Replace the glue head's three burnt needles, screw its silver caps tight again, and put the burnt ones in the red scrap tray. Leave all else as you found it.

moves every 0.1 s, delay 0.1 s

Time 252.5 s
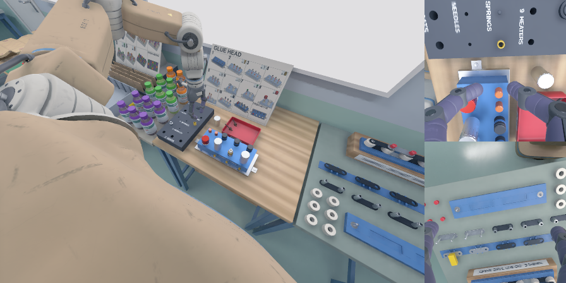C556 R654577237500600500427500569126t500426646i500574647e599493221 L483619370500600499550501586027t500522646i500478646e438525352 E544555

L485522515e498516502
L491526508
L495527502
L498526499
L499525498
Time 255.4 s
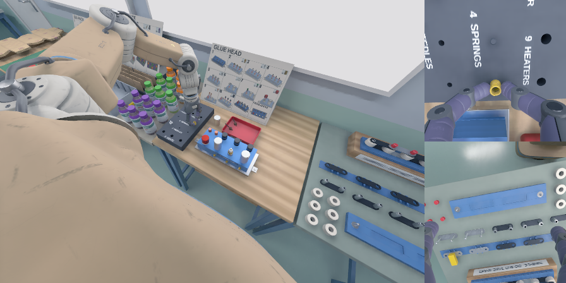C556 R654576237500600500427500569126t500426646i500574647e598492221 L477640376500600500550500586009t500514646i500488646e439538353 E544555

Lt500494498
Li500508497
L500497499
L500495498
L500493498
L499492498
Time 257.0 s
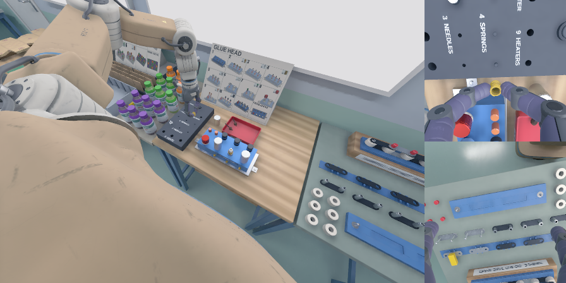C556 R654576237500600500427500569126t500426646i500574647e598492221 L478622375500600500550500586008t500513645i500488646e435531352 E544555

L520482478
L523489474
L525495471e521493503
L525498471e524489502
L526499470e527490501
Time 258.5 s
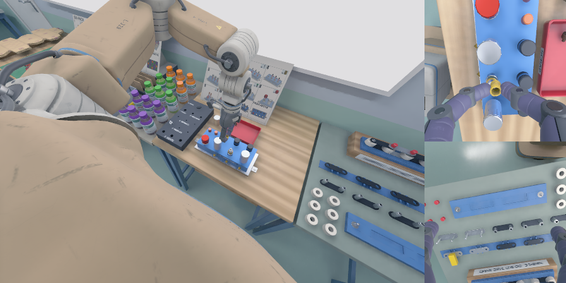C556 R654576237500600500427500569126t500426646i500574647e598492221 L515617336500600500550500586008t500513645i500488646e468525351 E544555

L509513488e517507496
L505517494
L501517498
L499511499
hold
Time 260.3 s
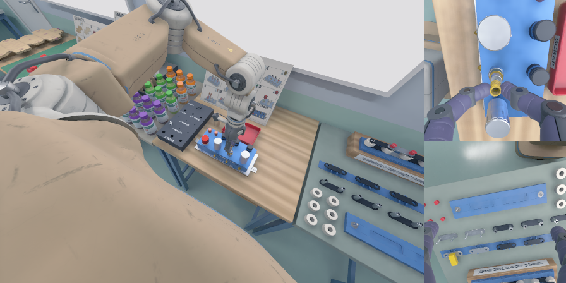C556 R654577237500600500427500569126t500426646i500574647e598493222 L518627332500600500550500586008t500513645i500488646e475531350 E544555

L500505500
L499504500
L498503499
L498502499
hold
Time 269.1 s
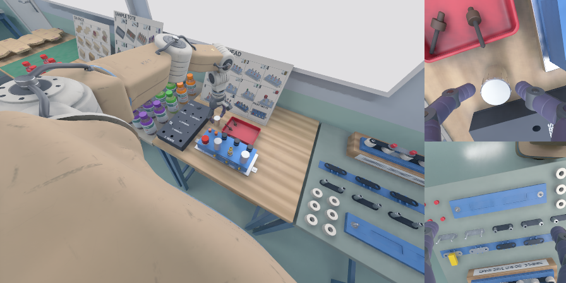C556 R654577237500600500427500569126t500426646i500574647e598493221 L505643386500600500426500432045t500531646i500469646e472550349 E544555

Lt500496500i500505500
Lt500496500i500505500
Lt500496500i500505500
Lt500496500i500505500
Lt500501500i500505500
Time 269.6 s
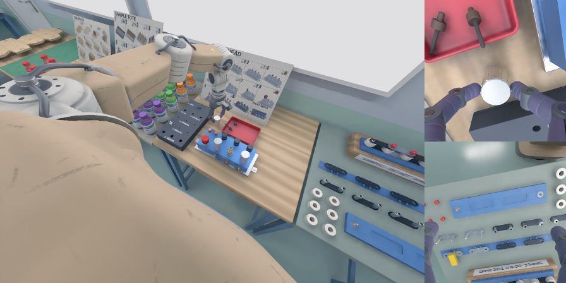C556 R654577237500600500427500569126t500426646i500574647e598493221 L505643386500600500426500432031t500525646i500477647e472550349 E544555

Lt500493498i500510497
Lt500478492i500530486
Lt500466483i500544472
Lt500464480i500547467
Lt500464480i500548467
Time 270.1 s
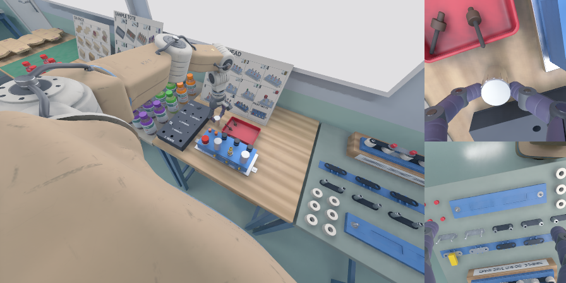C556 R654577237500600500427500569126t500426646i500574647e598493221 L505643385500600500426500432026t500522645i500480646e472550349 E544555

Lt500465481
Li500549467
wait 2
L499496497
L499494497
L499492497
L498492498
L498491498
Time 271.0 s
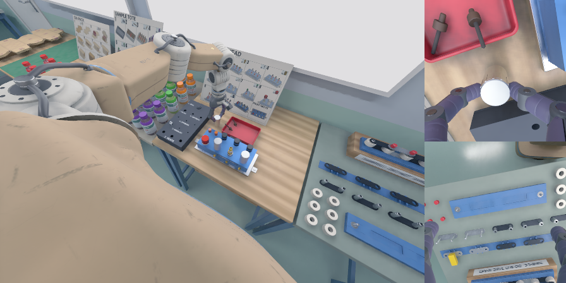C556 R654577237500600500427500569126t500426646i500574647e598493221 L505642385500600500426500432025t500521645i500479646e471550349 E544555

L498487497
L498483497
L498479498e498486502
L498476498e498481502
L498474498e500480502
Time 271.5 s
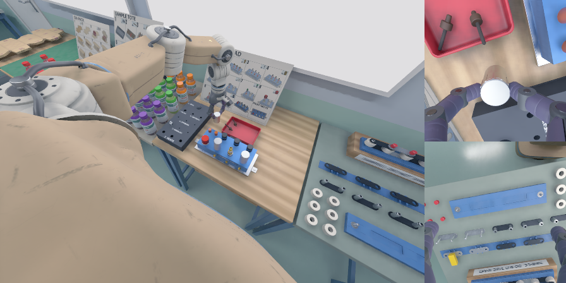C556 R654576237500600500427500569126t500426646i500574647e598492221 L505635385500600500426500432025t500521645i500479646e468545351 E544555

L498471498e501479501
L498469497e500478500
L500466496e500474500
L501466491e499474499
L504466484e498474498
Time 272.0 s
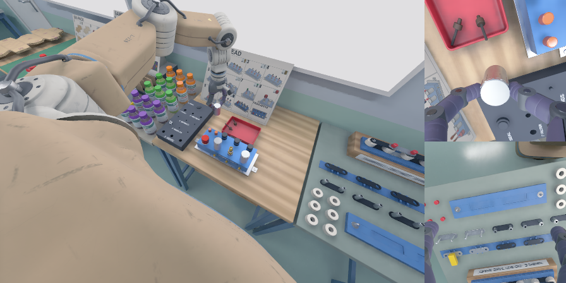C556 R654576237500600500427500569126t500426646i500574647e598492221 L505618385500600500426500432025t500521645i500480646e465529352 E544555

L505473476e496477498
L506481467e495483498
L508489462e498486498
L509495459e500491498
L509498460e503496498
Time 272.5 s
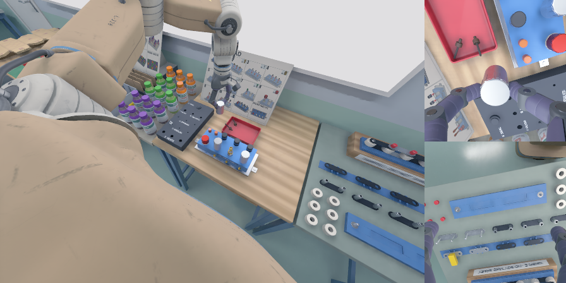C556 R654577237500600500427500569126t500426646i500574647e598493221 L508610372500600501426500432025t500521645i500480646e461522351 E544555

L509499460e505500499
L509498460e508500499
L509498461e510497498
L507499463e512493496
L507498464e513492495
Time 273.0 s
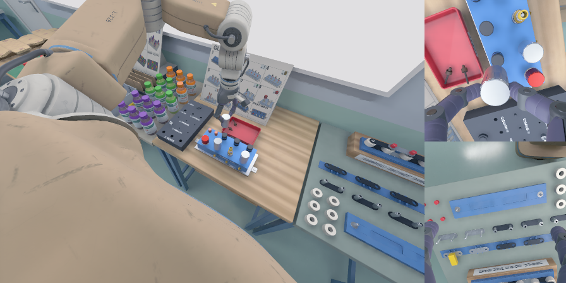C556 R654577237500600500427500569126t500426646i500574647e598493221 L514609351500600501426500432025t500521645i500480646e465519350 E544555

L507498466e514496496
L507499466e515499496
L506502468
L505506473
L504510481
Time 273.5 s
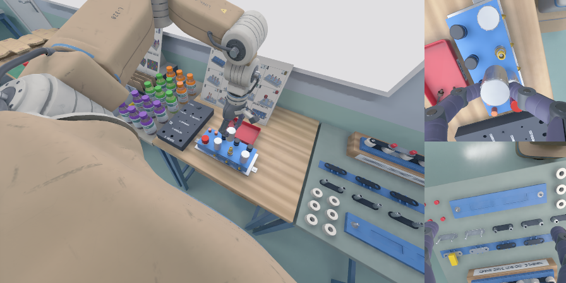C556 R654577237500600500427500569126t500426646i500574647e598493221 L517610336500600501426500432025t500521645i500480646e470518349 E544555

L501514490
L499513497
L498507499
hold
L499498499
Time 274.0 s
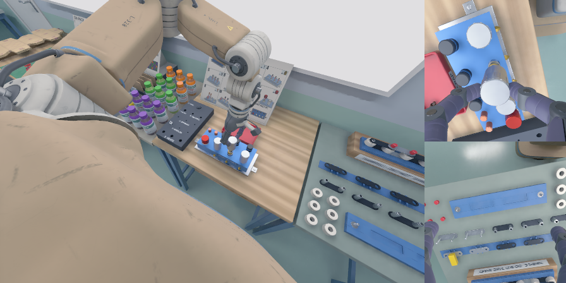C556 R654577237500600500427500569126t500426646i500574647e598492221 L519615331499600500426500432025t500521645i500480646e474522348 E544555

hold
hold
hold
L499499501
hold
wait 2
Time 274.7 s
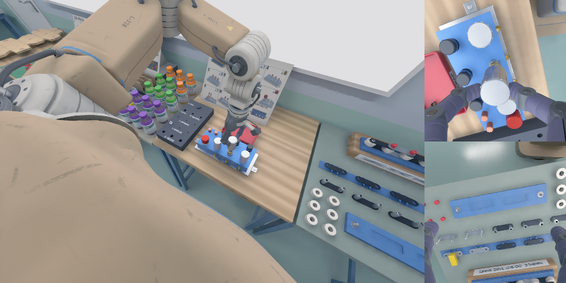C556 R654577237500600500427500569126t500426646i500574647e598493221 L519615331500600500426500432025t500521645i500480646e474522349 E544555

L499501500
L499503500
L499506500
L499507499
L499508499
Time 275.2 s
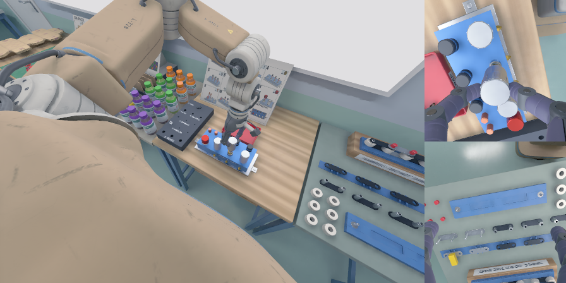C556 R654577237500600500427500569126t500426646i500574647e598493221 L519618332499600500426500432025t500521645i500480646e474523349 E544555

L499507500
L499508500
L499507500
L499506499500500499500
L499504499
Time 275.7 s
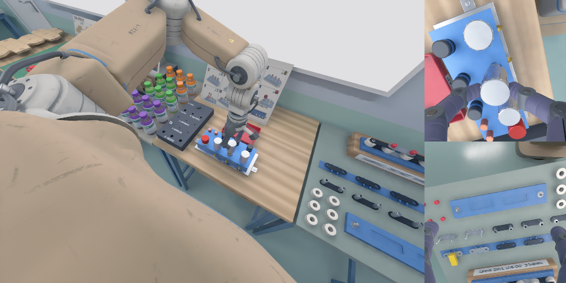C556 R654577237500600500427500569126t500426646i500574647e598493221 L519622332499600500426500432025t500521645i500480646e475526349 E544555

L499502499
hold
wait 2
L498500499
L498501499
L498502499
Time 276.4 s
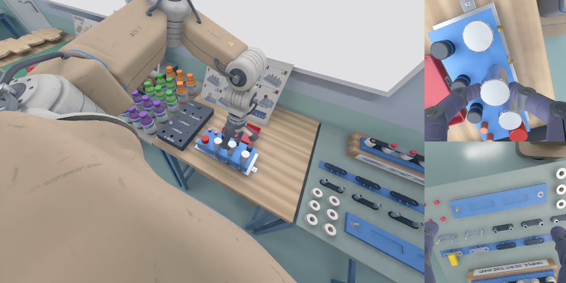C556 R654577237500600500427500569126t500426646i500574647e598492221 L519623332500600500426500432025t500521645i500480646e475528349 E544555

L499502500
L500504500
L500504500
L499504499
L499503499
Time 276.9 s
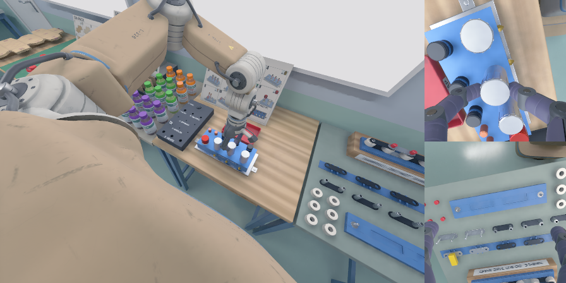C556 R654577237500600500427500569126t500426646i500574647e598493221 L519626332500600500426500432025t500521645i500480646e475529349 E544555

L499502499
L499501499
hold
hold
L500500499500510500500e504497498
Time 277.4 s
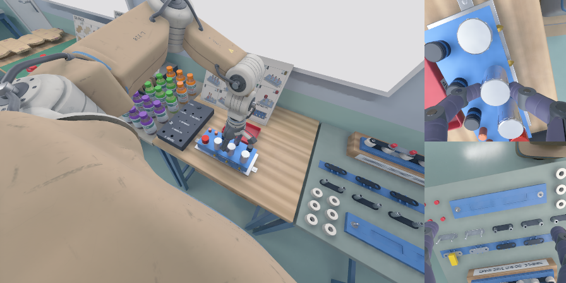C556 R654576237500600500427500569126t500426646i500574647e598493221 L519627332500600500426500432025t500521645i500480646e476530349 E544555

L499500499500519500500e504495498
L499500499500526500500
L499500499500529500500
L499500499500531500500
L499500499500534500500
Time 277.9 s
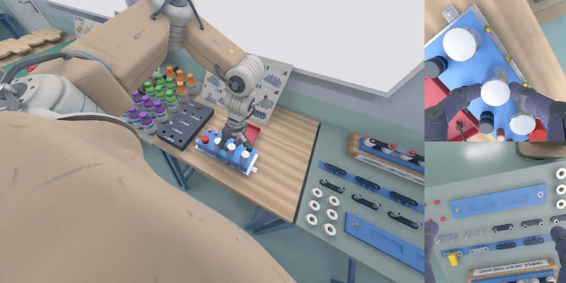C556 R654577237500600500427500569126t500426646i500574647e598493222 L519628332500600500406500465025t500521645i500480646e476528349 E544555

L499500499500537500500
L499500499500539500500e505494497
L499500499500542501500e507493496
L499500499500544501500e507494496
L498500499500546500500e505495497
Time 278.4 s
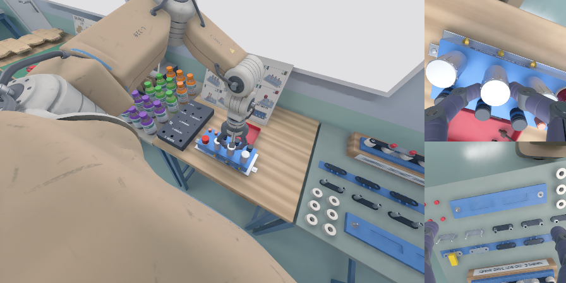C556 R654577237500600500427500569126t500426646i500574647e598493221 L519627332500600500403500524025t500521645i500480646e478526348 E544555

L498500499500548500500e504496498
L498500499501549500500e502502499
L499500499501550500500
L498499499500552500500
L498499499500554500500e501502500
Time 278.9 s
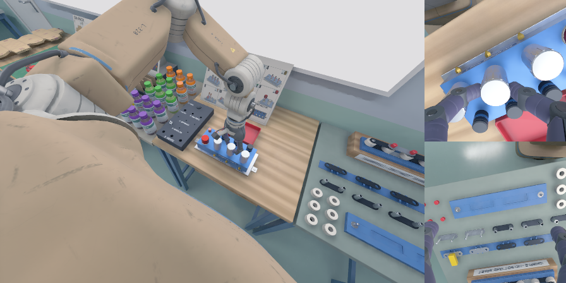C556 R654576237500600500427500569126t500426646i500574647e598492221 L518627332500600500453500588025t500521645i500480646e478524347 E544555

L498500500500555500500
L499500500501555500500
L499499499501555500500t500466482i500549466e503503499
L499499499501556500500
L499500500500554500500e501503500
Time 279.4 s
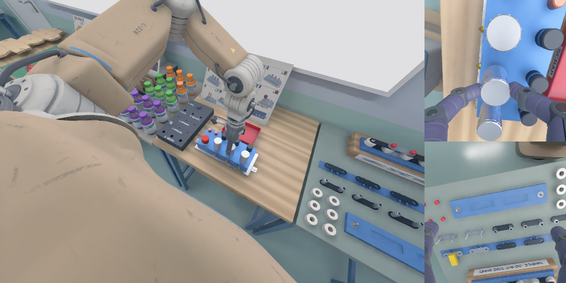C556 R654577237500600500427500569126t500426646i500574647e598493222 L518627332500600500545500589025t500521645i500480646e478524348 E544555

L499500500500555500500e501502500
L499500500501554500500
L499500500501554500500e503501499
L499500500500552500500e501503500
L499500500500552500500
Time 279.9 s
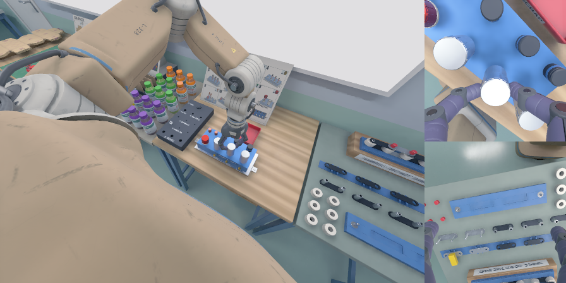C556 R654577237500600500427500569126t500426646i500574647e598493221 L518627332500600500600500505025t500521645i500480646e478524347 E544555

L499499500500550499500
L499500500500549499500e500503501
L499500500500546500500e500503501
L499500500500545500500
L499500499500543500500e501502500
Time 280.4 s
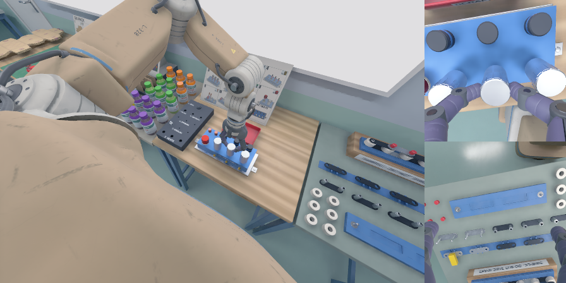C556 R654577237500600500427500569126t500426646i500574647e598493222 L519628332500600500575500434025t500521645i500480646e478524347 E544555

L499500500500541499500e499504501
L499500500500538499500e500502500
L499500499500536500500
L499500499500533500500
L499500499500531500500
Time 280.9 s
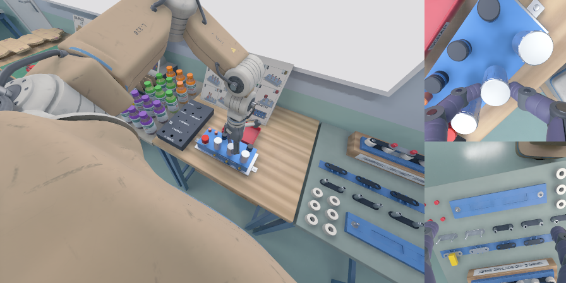C556 R654576237500600500427500569126t500426646i500574647e598492221 L519627332500600500515500401025t500521645i500480645e479523347 E544555

L499499499500528500500
L499499499500524500500
L499499499500515500500
hold
hold
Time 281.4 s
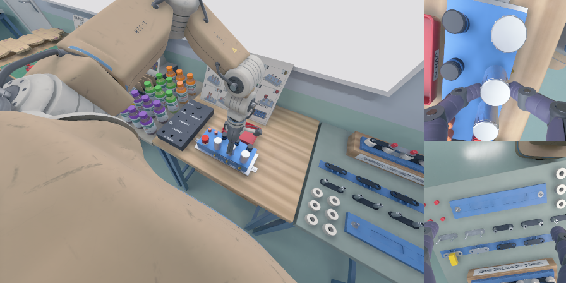C556 R654576237500600500427500569126t500426646i500574647e598492221 L519627332500600500471500404025t500521645i500480645e479522346 E544555

Lt500473488i500539478
Lt500491497i500515495
Lt500501500i500499500
Lt500503500i500497500
Lt500504500i500497500
hold
Lt500501500i500499500
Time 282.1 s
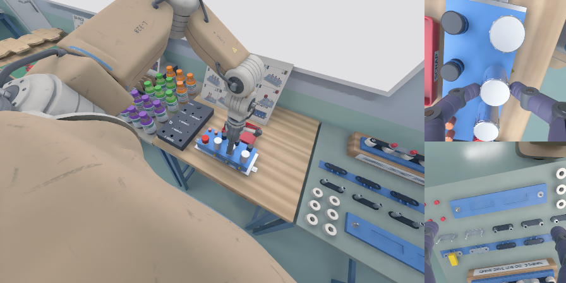C556 R654576237500600500427500569126t500426646i500574647e598492221 L519627332500600500470500405032t500525645i500476646e480522346 E544555

Li500498500
Lt500501500i500497500
Lt500501501
L498498499500499500500t500502501
L498498499500491500500
L499498499500481500500
L499499500500474500500
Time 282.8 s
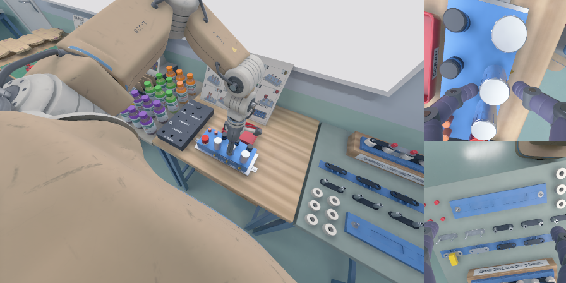C556 R654576237500600500427500569126t500426646i500574647e598492221 L519627332500600500478500402039t500528646i500473646e479522346 E544555

L500499500500471499500
L499499500500469499500
L499499499500466500500
L499499499500464500500
L499498499500461500500e501504500
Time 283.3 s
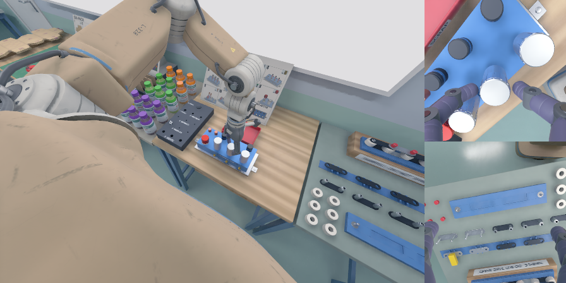C556 R654576237500600500427500569126t500426646i500574647e598492221 L519627332500600500532500405039t500528646i500473646e478524348 E544555

L499498499500459500500e500503501
L499499500500456500500e500505501
L499499500500454500500
L499499500500453500500
L499499499500450500500
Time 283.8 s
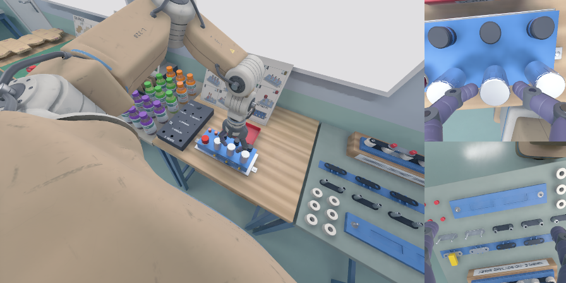C556 R654577237500600500427500569126t500426646i500574647e598493221 L519627332500600500588500453039t500528646i500473646e477527348 E544555

L499499499500450500500
L499499499500448500500
L499499500500448500500
L499499500500446500500e500506500
L498499499500446500500e500505500
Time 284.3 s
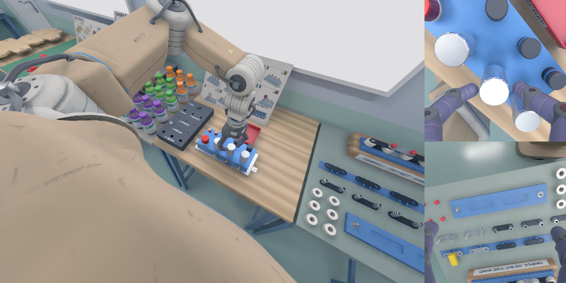C556 R654577237500600500427500569126t500426646i500574647e598493221 L519628332500600500591500541039t500528646i500473646e475532350 E544555

Re503502499 L499499499500445500500e501506500
L499500499500445500500
L498500499500445500500
Re502501498 L499497500500445500500e502499499
L498499500500447501500e504497499
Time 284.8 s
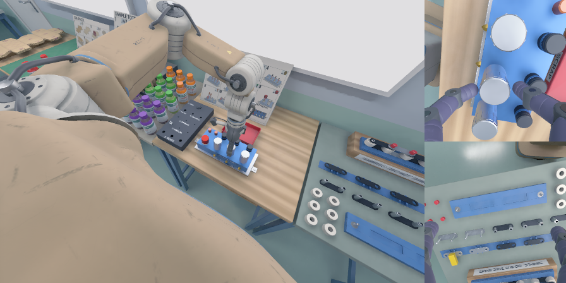C556 R654577237500600500427500569126t500426646i500574647e598492221 L518628332500600500518500598039t500528646i500473646e474535350 E544555

L499499499500447500500e502500500
L499499499500448500500e500504500
L498500499500447500500e501499500
L499499499500449500500e502499499
L499498499500451500500e501501500
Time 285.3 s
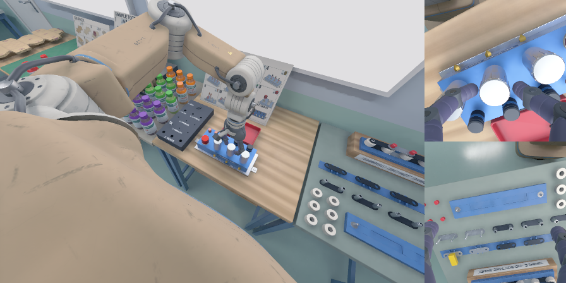C556 R654577237500600500427500569126t500426646i500574647e598492221 L518628332500600500432500573039t500528646i500473646e474534350 E544555

L499498499500454500500e501501500
L498498499500455500500e501498500
L498499499500458500500e501499500
L499498499500459500500e500502501
L499499499500462500500e500506500
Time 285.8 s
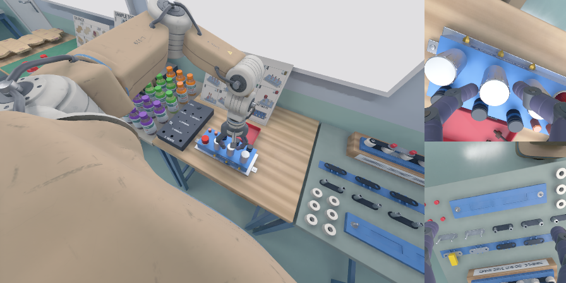C556 R654577237500600500427500569126t500426646i500574647e598492221 L518628332500600500400500503039t500528646i500473646e474534350 E544555

L499499499500464500500e500505500
L499498499500467499500
L499499499500470500500
L499499500500472500500
L499499500500476500500
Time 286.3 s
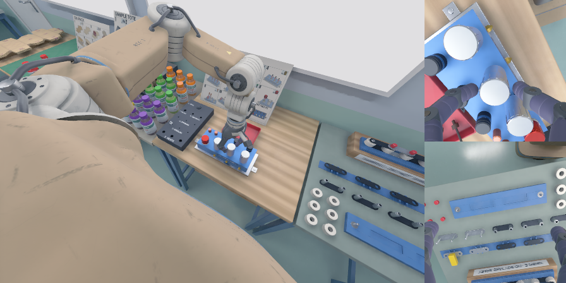C556 R654577237500600500427500569126t500426646i500574647e598492221 L518628332500600500418500443039t500528646i500473646e474537350 E544555

L499499499500485500500
hold
hold
hold
Lt500495500i500504500
hold
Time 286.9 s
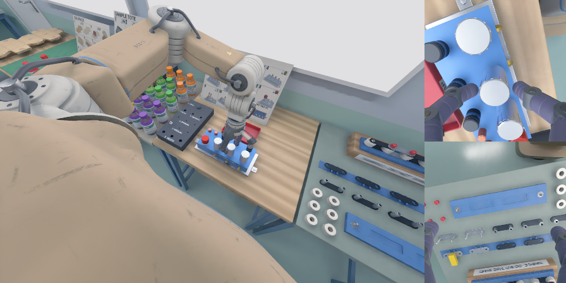C556 R654577237500600500427500569126t500426646i500574647e598492221 L519628332500600500426499432039t500528646i500473646e474537350 E544555

Lt500495500
Lt500495500i500504500
Lt500494498i500508498
Lt500480492i500529488
Lt500468483i500545474
Lt500465480i500548468
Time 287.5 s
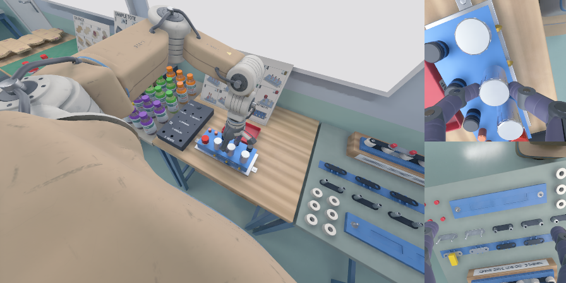C556 R654577237500600500427500569126t500426646i500574647e598492221 L519628332500600500426499433027t500521646i500478646e474537350 E544555

Lt500464480i500549468
hold
hold
L499498500501509500500
L499498500501519500500
L499498500500526500500
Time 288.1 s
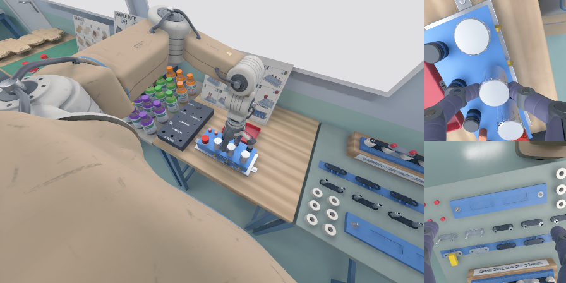C556 R654577237500600500427500569126t500426646i500574647e598492221 L518628331500600500424500436025t500520645i500478645e474537350 E544555

L499498500500528500500e502495499
Re502504498 L499498499500531500500e502493499
L499498499500534500500e503494499
L499498500500537500500e502495500
L499498500500538500500e502495500
